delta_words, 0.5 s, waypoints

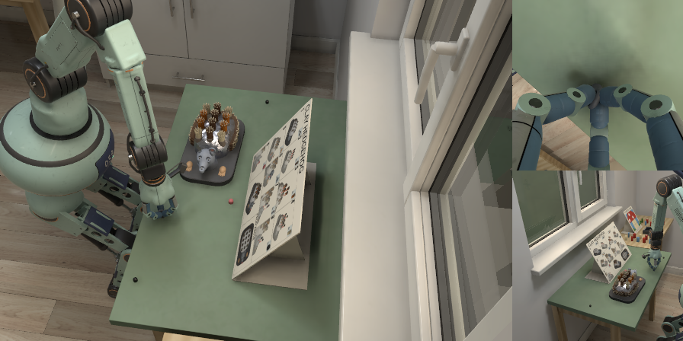R -234 1183 803, 0 100 0, 27 0 -96, 4, tips 0 -11 146, 7 5 145, -7 6 145. Base. Camera 1210, 2 78 63, 100 -2 0

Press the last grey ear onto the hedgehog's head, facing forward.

R up 7 ccw 1 close 4t500513493i489490492m508490493 B500500500
